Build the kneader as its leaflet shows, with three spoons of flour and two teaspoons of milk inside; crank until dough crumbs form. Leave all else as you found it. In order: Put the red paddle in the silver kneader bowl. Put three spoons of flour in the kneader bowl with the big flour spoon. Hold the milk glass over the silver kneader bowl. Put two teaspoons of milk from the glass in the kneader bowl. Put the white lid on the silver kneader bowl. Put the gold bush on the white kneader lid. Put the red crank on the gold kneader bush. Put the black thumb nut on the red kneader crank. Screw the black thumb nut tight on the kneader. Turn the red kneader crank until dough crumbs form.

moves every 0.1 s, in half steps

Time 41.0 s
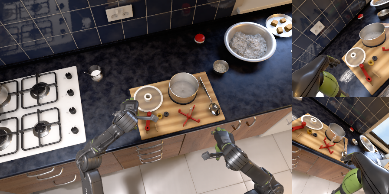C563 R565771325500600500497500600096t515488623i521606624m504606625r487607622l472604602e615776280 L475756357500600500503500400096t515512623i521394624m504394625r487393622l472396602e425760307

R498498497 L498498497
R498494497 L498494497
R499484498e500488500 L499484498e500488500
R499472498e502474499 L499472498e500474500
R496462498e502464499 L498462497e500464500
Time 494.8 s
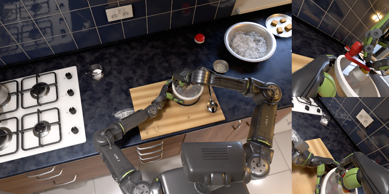C563 R528773403500600500437500578004t515537624i524556625m506556625r490540566l478539559e618738370 L531800412594526524525500403096t514527615i521386619m504387621r488387618l472395602e439767329

R502498499
hold
R502498499
R502498499
hold
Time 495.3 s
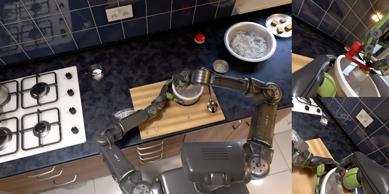C563 R528773404500600500437500578004t515537624i524556625m506556626r490540566l478539559e618738370 L531800412594526524525500403096t515527615i521386619m504387621r488387618l472395602e439767329

hold
hold
hold
hold
hold
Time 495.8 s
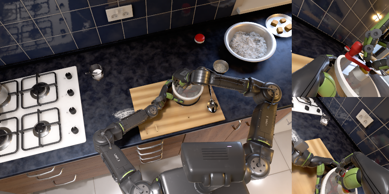C563 R528773404500600500437500578004t515537624i524556625m506556626r490540566l478539559e618738370 L531800412594526524525500403096t514527615i521386619m504387621r488387618l472395602e439767329

hold
hold
hold
hold
hold
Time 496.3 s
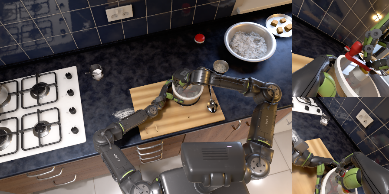C563 R528773404500600500437500578004t515537624i524556625m506556626r490540566l478539559e618738370 L531800412594526524525500403096t514527615i521386619m504387621r488387618l472395602e439767329

hold
Rm499501499 Lt501499500i500507503r500501500
R495500521
R483502562
R488502590m500501501
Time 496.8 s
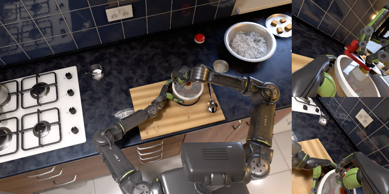C563 R526773410500600500437500578004t515537624i524556625m505556624r490540566l478539559e615739371 L531800412594526524525500403096t515527614i521385619m504387621r488388618l472395602e439767329

R508498597
R535494590501500502500
R559496579
R577498556m501500500e531502492
R589496528
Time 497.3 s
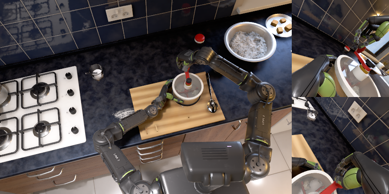C563 R537773432500600499437500578005t516537625i524556625m506557625r490540566l478539559e615740372 L531800412594526524525500403096t515527614i521386620m504387621r488388618l472395602e439767329

R592496498
R588500469t499500500m500499500
R579498441
R564498417
R542498401
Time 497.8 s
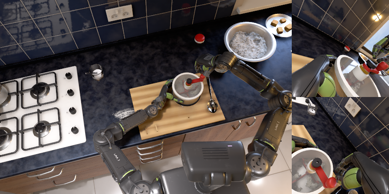C563 R559773422500600501437499578003t515538624i524556625m506556625r490540566l478539559e637742361 L531800412594526524525500403096t515527614i521386620m504387621r488388618l472395602e439767328

R519498393e553494460
R492498393
R467500398
R446500414
R431500434i500499500
